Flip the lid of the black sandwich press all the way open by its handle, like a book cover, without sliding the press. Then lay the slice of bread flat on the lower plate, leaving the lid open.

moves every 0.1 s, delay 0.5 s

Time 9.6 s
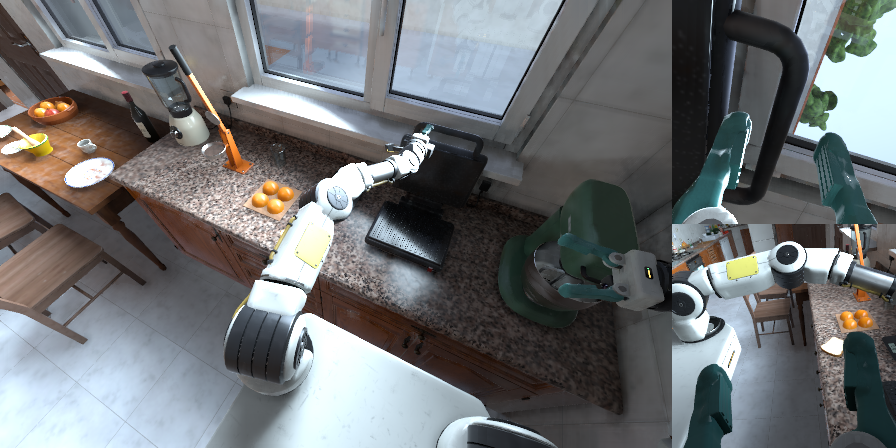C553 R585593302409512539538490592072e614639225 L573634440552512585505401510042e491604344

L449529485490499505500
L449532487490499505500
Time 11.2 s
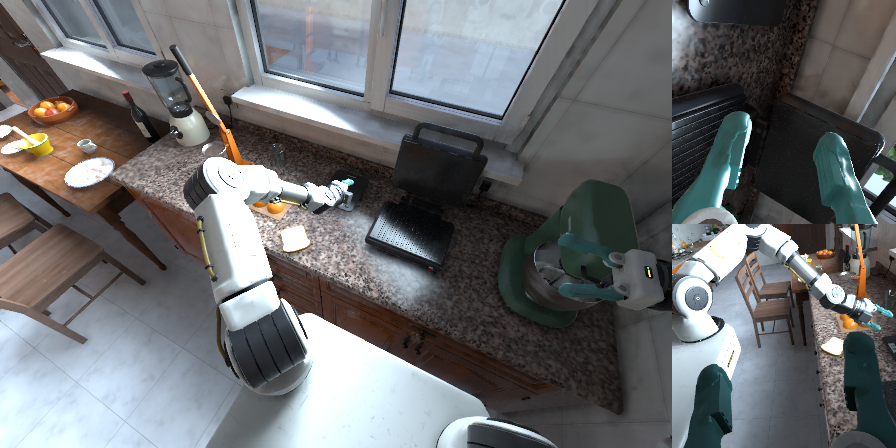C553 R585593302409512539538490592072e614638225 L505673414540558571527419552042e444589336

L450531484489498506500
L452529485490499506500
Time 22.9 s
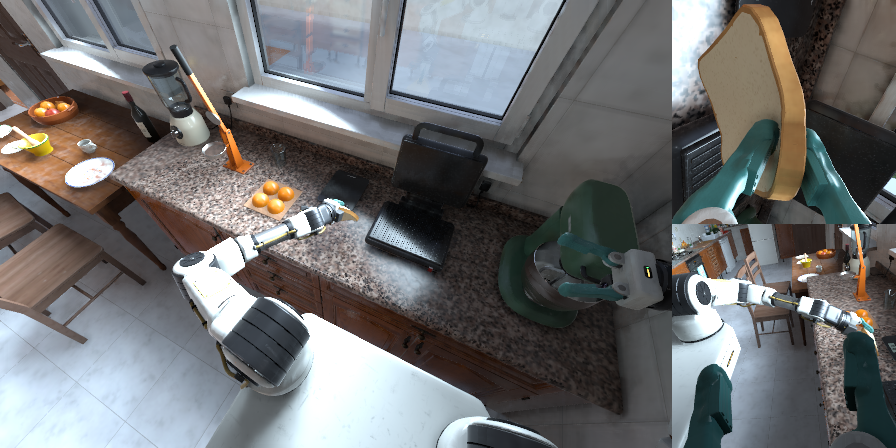C553 R585593302409512539538490592072e614638226 L509682409542555572528416547008e429639323

L554499501499502501500
L554499502499502501500
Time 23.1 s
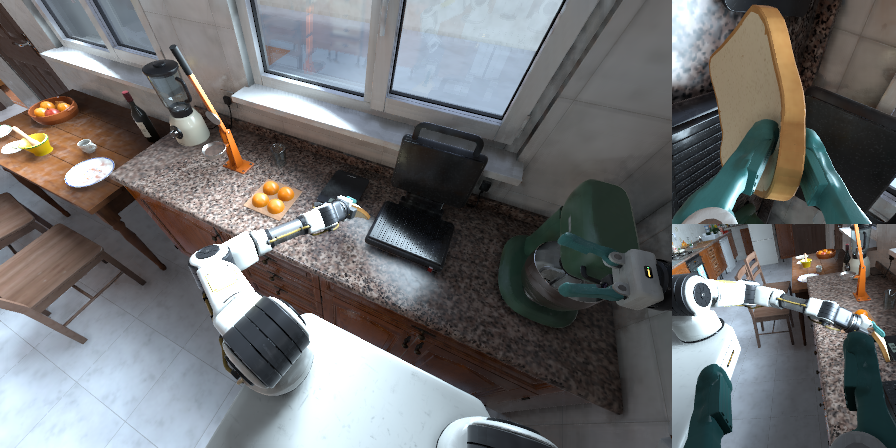C553 R585593302409512539538490592072e614638225 L517681409543556571529417548008e433640326

L554501502498502501500e550496513
L553505502498502501500
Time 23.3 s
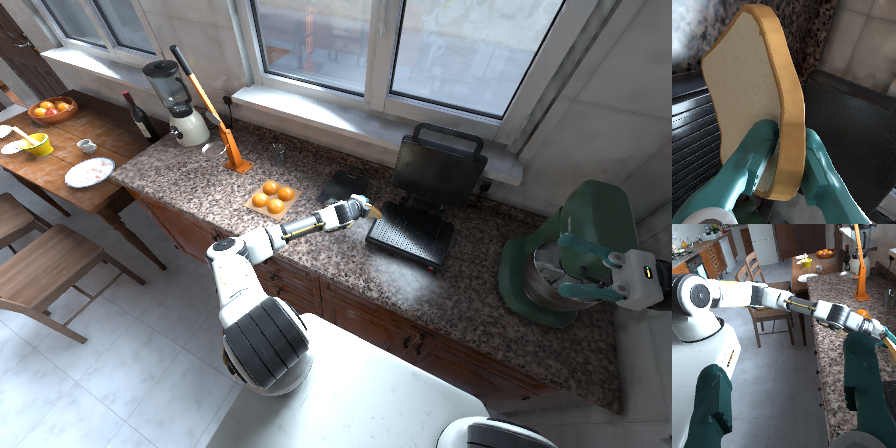C553 R585593302409512539538490592072e614638225 L531681410543557569530418549008e444641334

L552509501498502501500
L549510501499502501500
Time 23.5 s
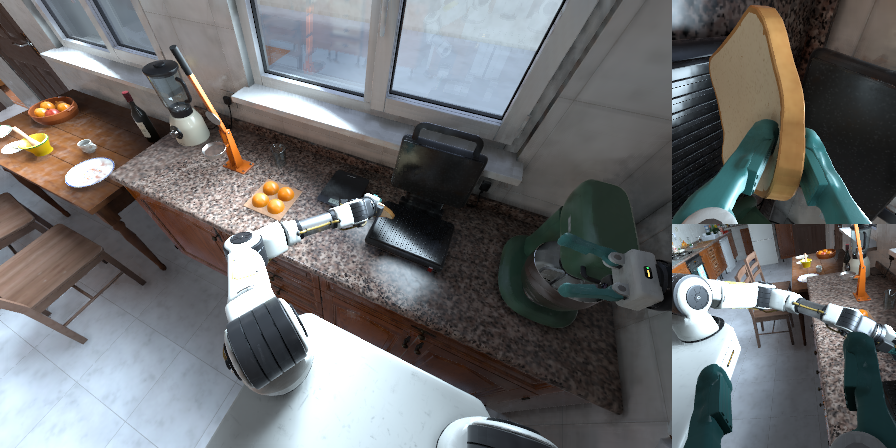C553 R585593302409512539538490592072e614638225 L539681411544558568532419549008e449641336

L540509501
L528508500500501500500
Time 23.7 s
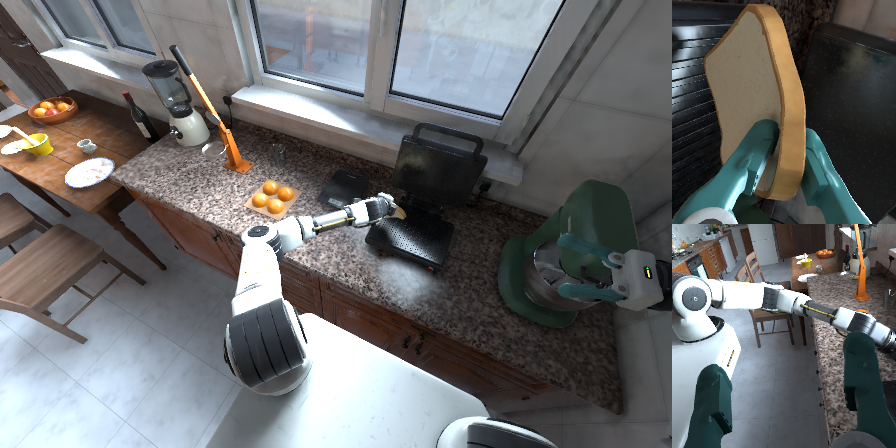C553 R585593302409512539538490592072e614639225 L552682411544560567533420550008e463639340

L513513499499501500500
L501520496498501501500
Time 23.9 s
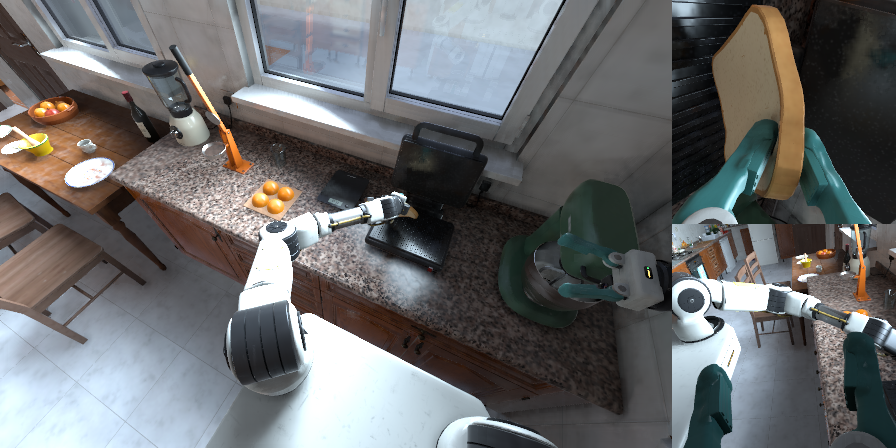C553 R585593302409512539538490592072e614638225 L560682412544561565534421551008e468639341

L492523492497500503500
L488523488495500504500
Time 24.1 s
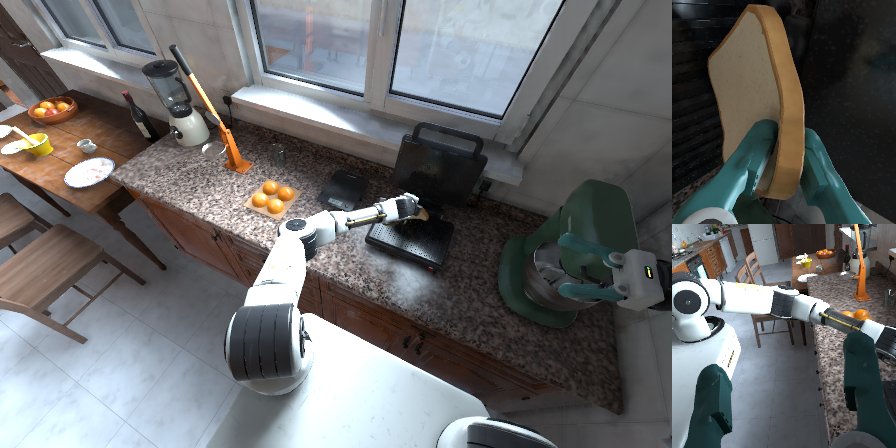C553 R585593302409512539538490592072e614638225 L570685412545563564536422551008e479637342

L486522484493500505500e494509498
L486521483492500505500
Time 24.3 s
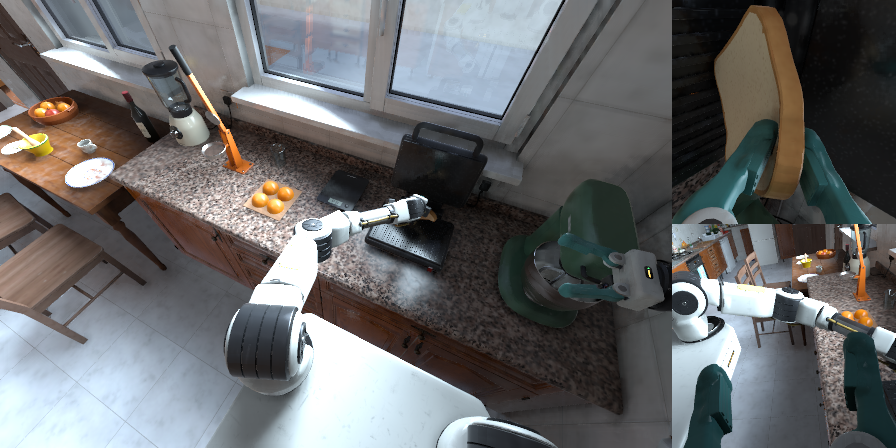C553 R585593302409512539538490592072e614638225 L577687412545563563536422551008e487637340

L486519482491500506500
L485518482491500507500
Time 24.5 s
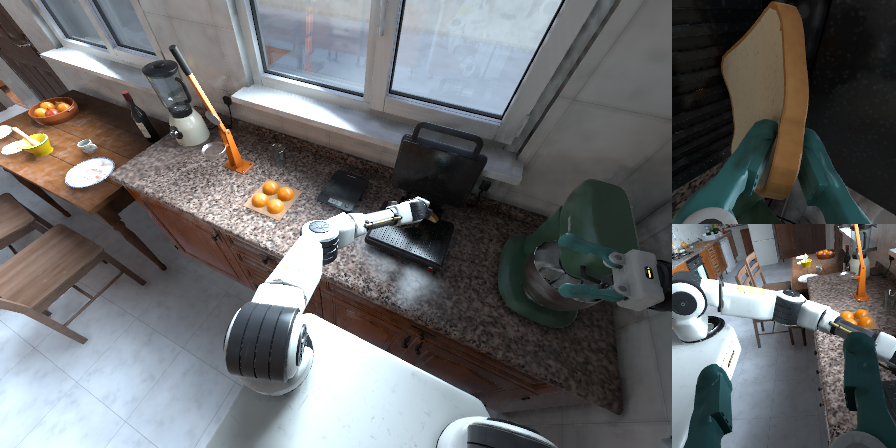C553 R585593302409512539538490592072e614638225 L578691412545564562537423552008e489637340

L487515483491500506500
L489511486493500505500
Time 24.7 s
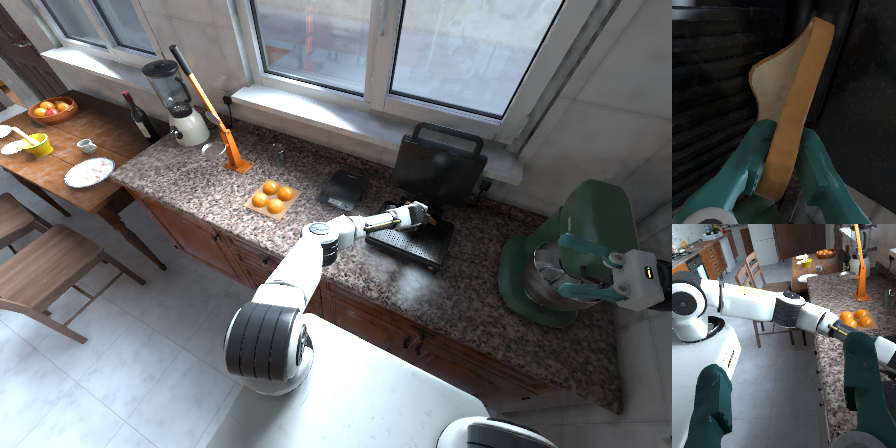C553 R585593302409512539538490592072e614638225 L576695409543567560539426554008e489639339

L493506491495500503500
hold
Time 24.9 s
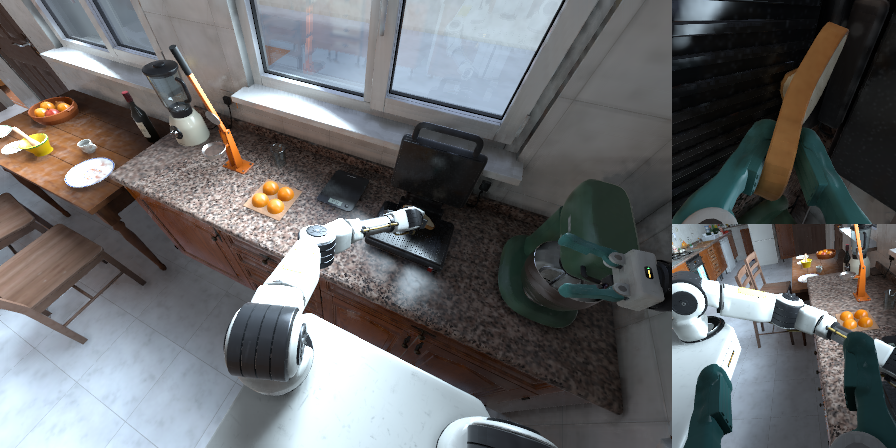C553 R585593302409512539538490592072e614638225 L573701405540573556542431559008e486641339

hold
hold
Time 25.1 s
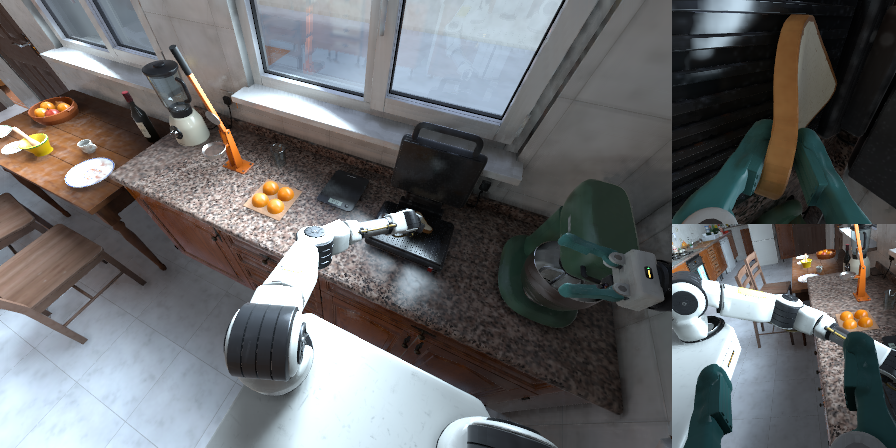C553 R585593302409512539538490592072e614638225 L571704402536578551546437563008e485641339

hold
hold
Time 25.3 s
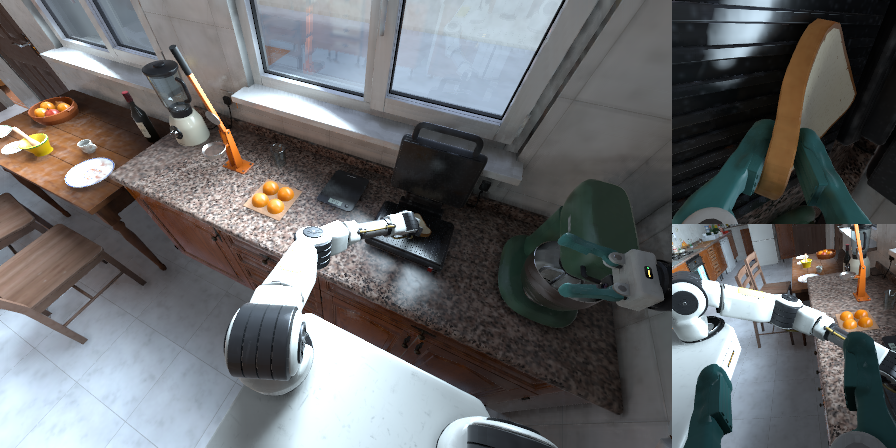C553 R585593302409512539538490592072e614638225 L569706400535580548547441565008e485642339

hold
L498498500
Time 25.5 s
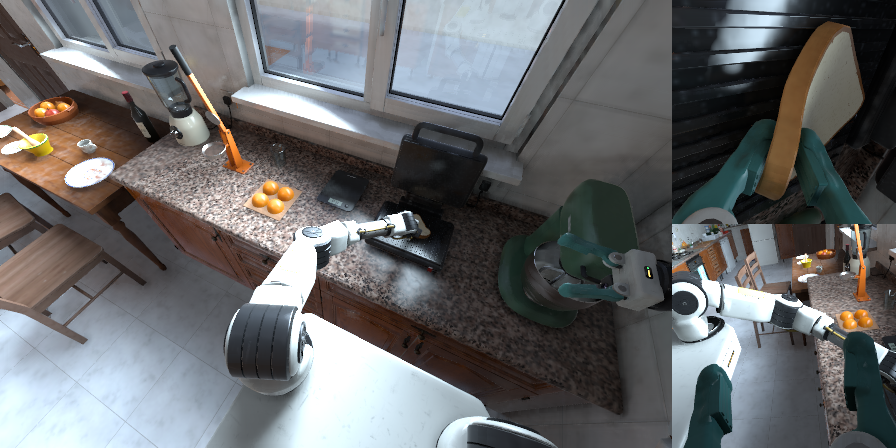C553 R585593302409512539538490592072e614638225 L569707399534582547548443567008e485642339

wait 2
L498499499
hold
L498499499500500500534
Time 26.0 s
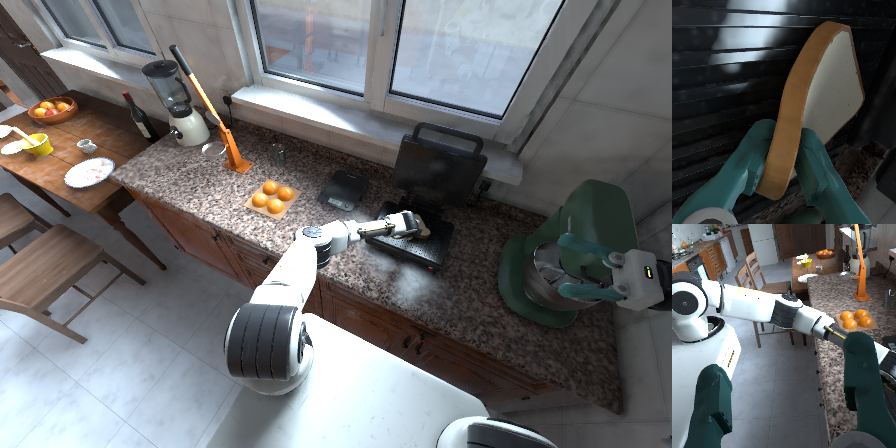C553 R585593302409512539538490592072e614638225 L569707399533582547548443567008e485641339

L499499499
hold
hold
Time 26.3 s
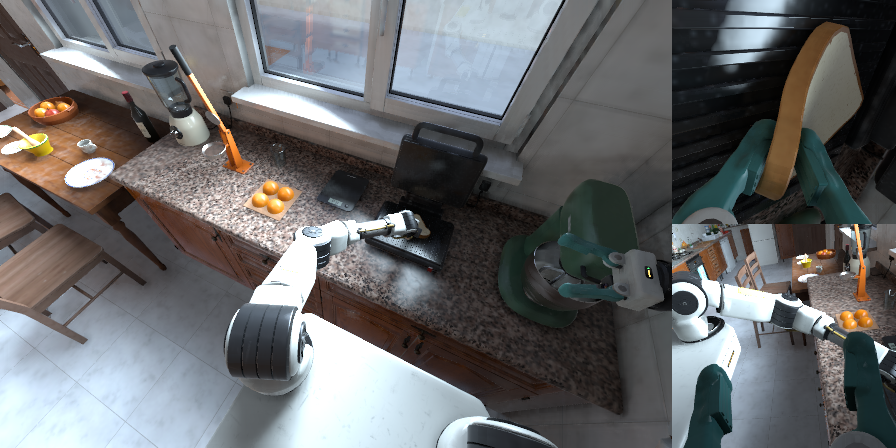C553 R585593302409512539538490592072e614638225 L569707399534582547548443567008e485641339

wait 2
L498499498
L493499491499500500500
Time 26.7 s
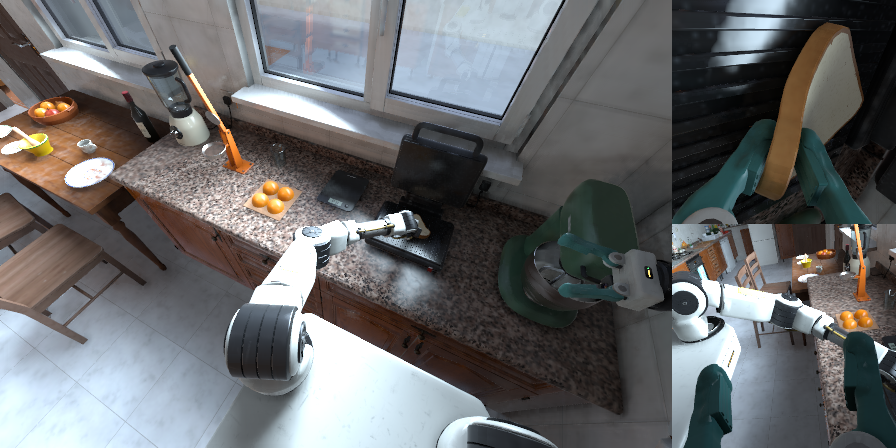C553 R585593302409512539538490592072e614638225 L568707399533582546548443567008e485641339

L487499484499500501500
L484498480498500502500e478506499
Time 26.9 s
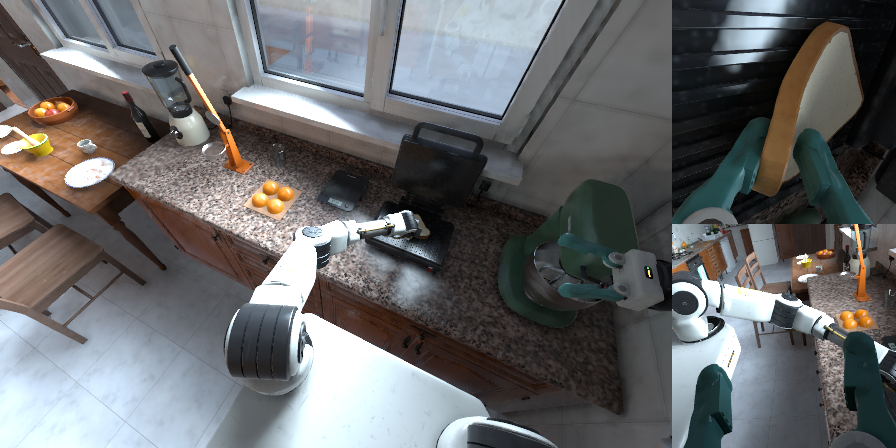C553 R585593302409512539538490592072e614638225 L568707399533582546548443567037e485641339

L483496479e477505499
L480486480498500501500e473500501
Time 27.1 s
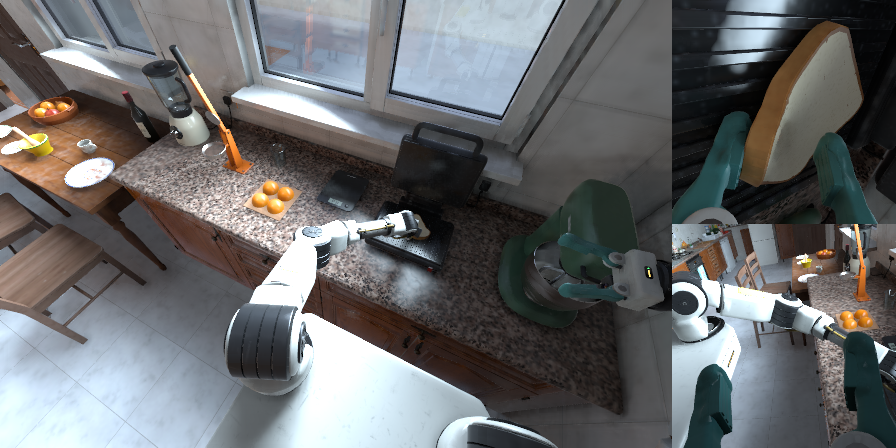C553 R585593302409512539538490592072e614638225 L568707399533582547548443567042e485641339

L476475484e467495502
L469470491
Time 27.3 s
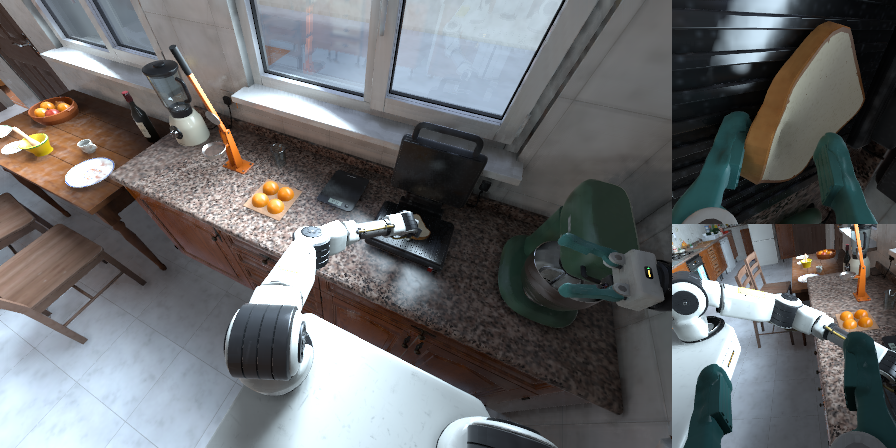C553 R585593302409512539538490592072e614638225 L567707397533582546548443567042e481642339

L463473498
L459476502
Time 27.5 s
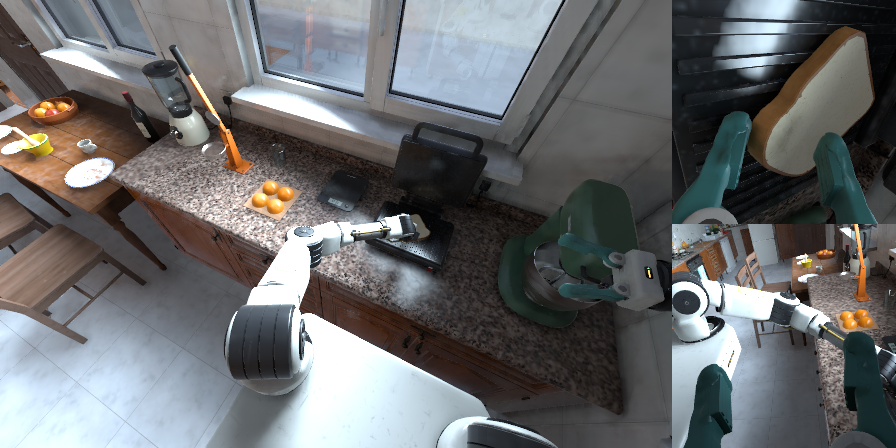C553 R585593302409512539538490592072e614638225 L565707394532583546548444567042e479643339

L458476503
L458476503e463491492
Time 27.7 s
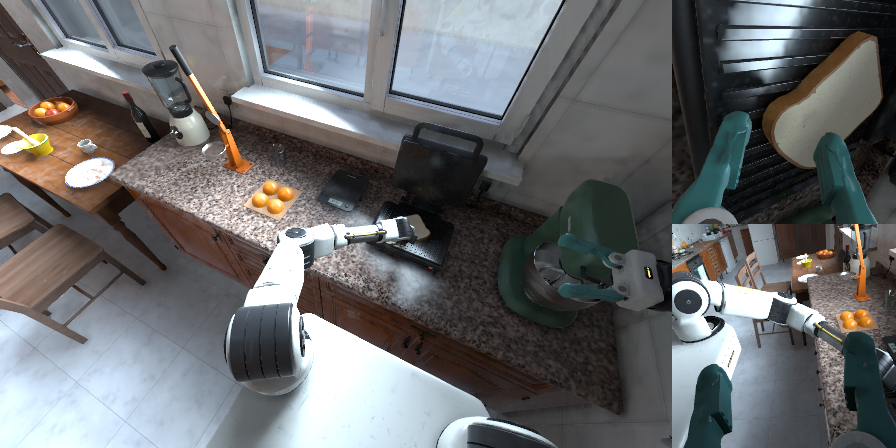C553 R585593302409512539538490592072e614639225 L562705390532583545549445568042e473643339

L461477502
L474485501
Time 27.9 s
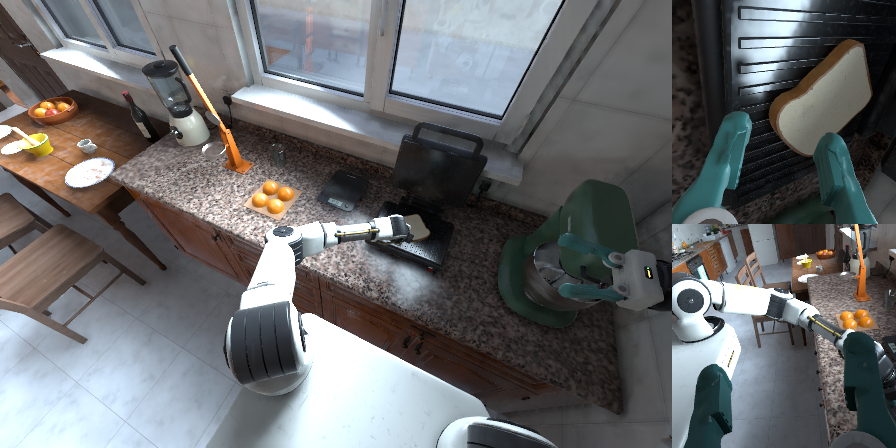C553 R585593302409512539538490592072e614638225 L556699388532584545549445568042e466642340

hold
hold
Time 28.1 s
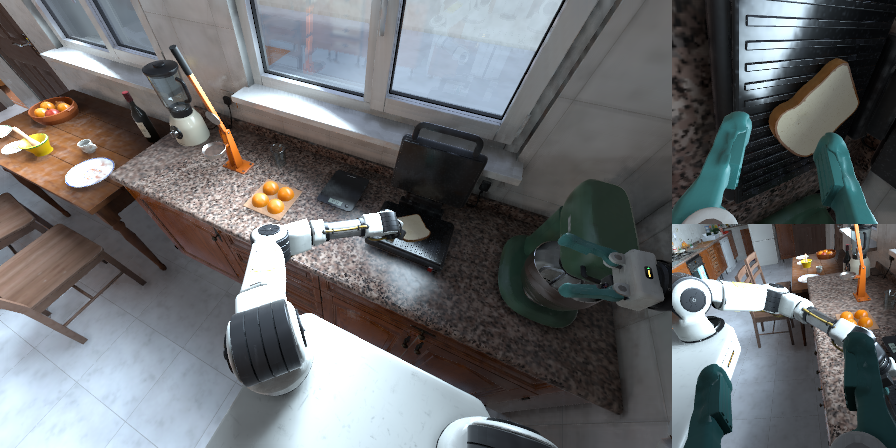C553 R585593302409512539538490592072e614638225 L549694389532584545549445568042e458639339

L500499500
hold
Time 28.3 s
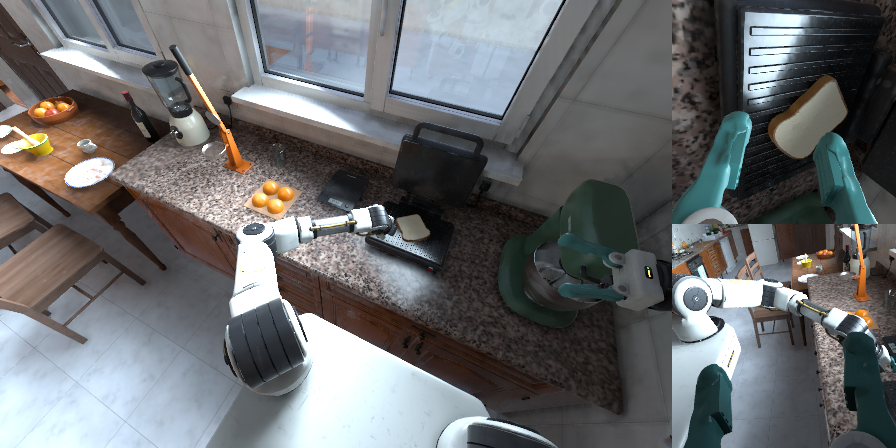C553 R585593302409512539538490592072e614638225 L541690389532584544549445568042e451637338

hold
L498499499
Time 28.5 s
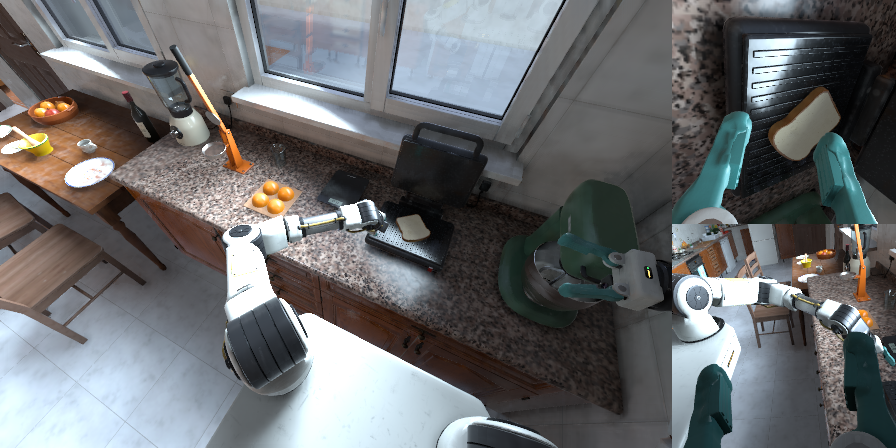C553 R585593302409512539538490592072e614638226 L535686389532584544549445568042e446636336

hold
hold
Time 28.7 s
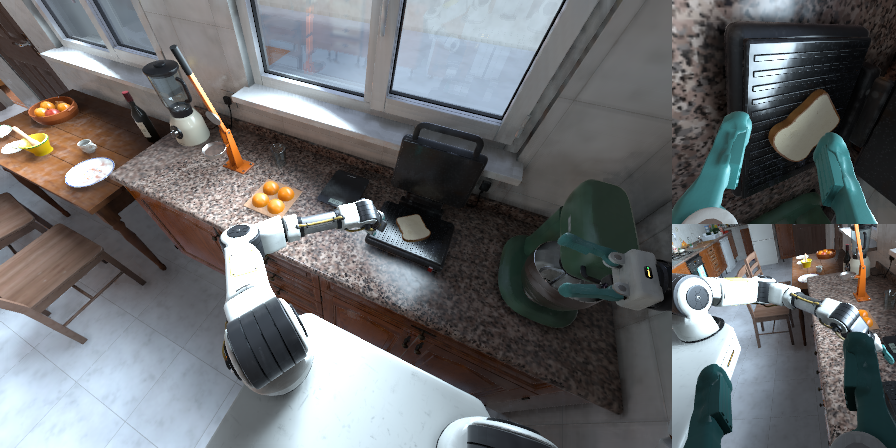C553 R585593302409512539538490592072e614638226 L535686390532584544549446568042e446636336

hold
hold
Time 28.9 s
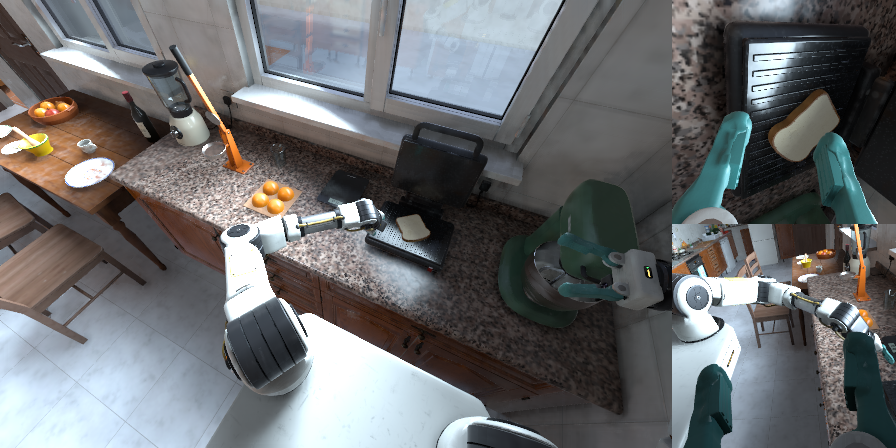C553 R585593302409512539538490592072e614638225 L534686390532584544549446568042e445636336

hold
hold
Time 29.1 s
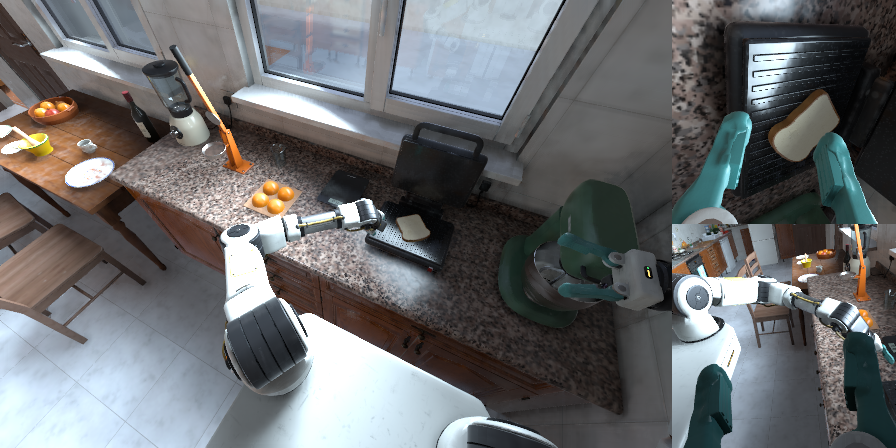C553 R585593302409512539538490592072e614638225 L534686390532584544549446568042e446636336

hold
hold
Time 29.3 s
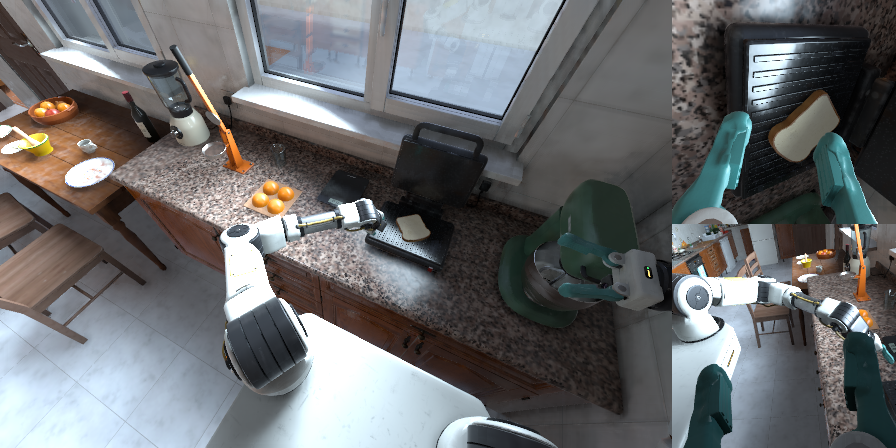C553 R585593302409512539538490592072e614638225 L534686390532584544549446568042e446636336

hold
hold
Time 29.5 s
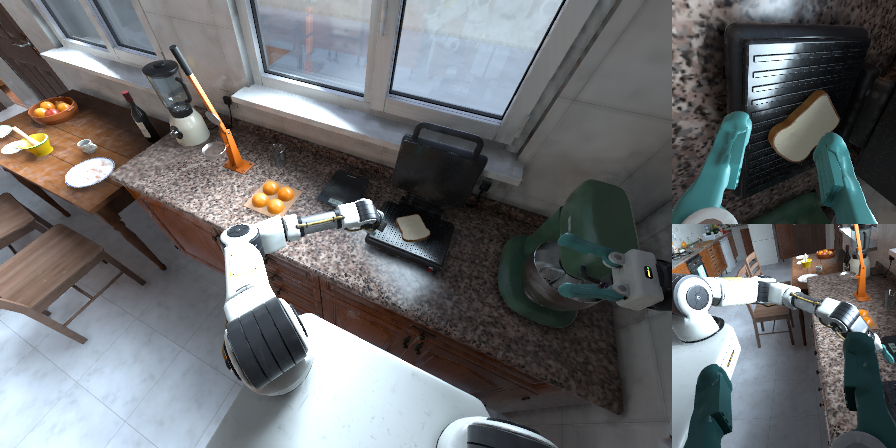C553 R585593302409512539538490592072e614638225 L534686390532584544549446568042e445636336

hold
hold
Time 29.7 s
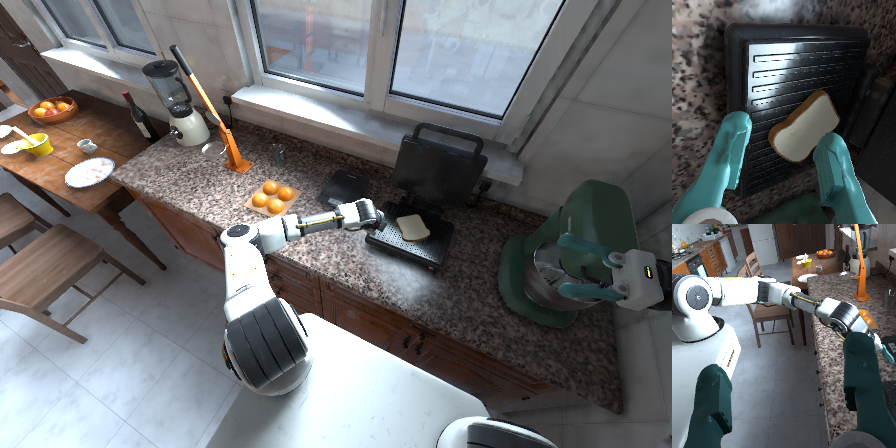C553 R585593302409512539538490592072e614638225 L534686390532584544549446568042e445636336

hold
hold
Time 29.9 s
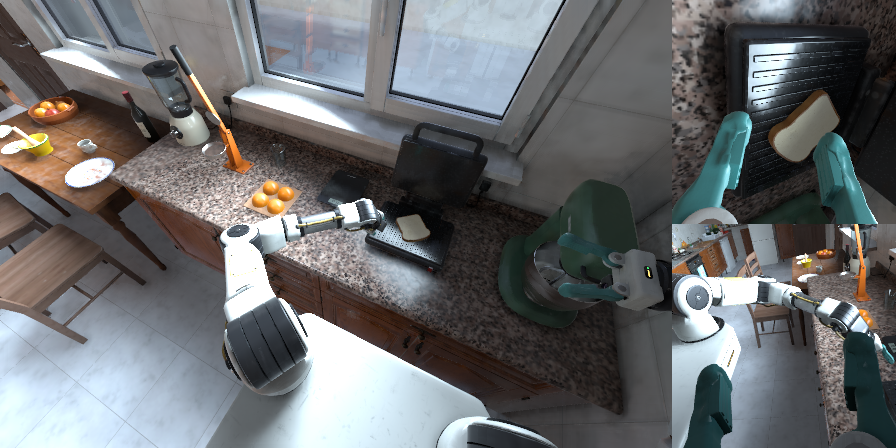C553 R585593302409512539538490592072e614638225 L534686390532584544549446568042e445636336

done
